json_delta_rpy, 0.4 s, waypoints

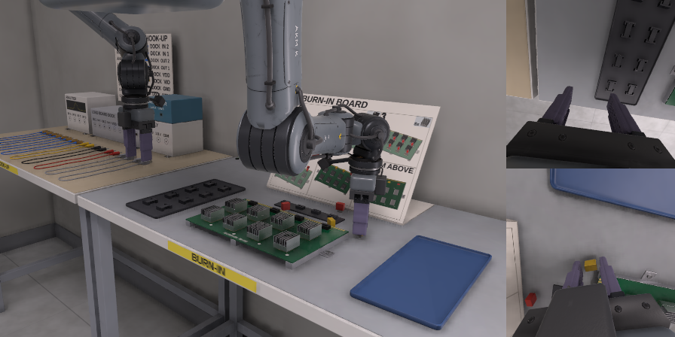R 423 -190 27, 0 0 -100, -90 -43 0, 32. L 240 371 123, 0 0 -100, 0 -100 0, 60. Base. Camera -408 -631 403, 71 65 -26, 68 -74 1

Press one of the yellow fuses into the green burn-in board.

{"right": {"position": {"x": 0.0, "y": 0.0, "z": 0.1}, "grip": 0.03}, "left": {"rotation": {"roll": 0.4, "pitch": -0.3, "yaw": 0.0}}}
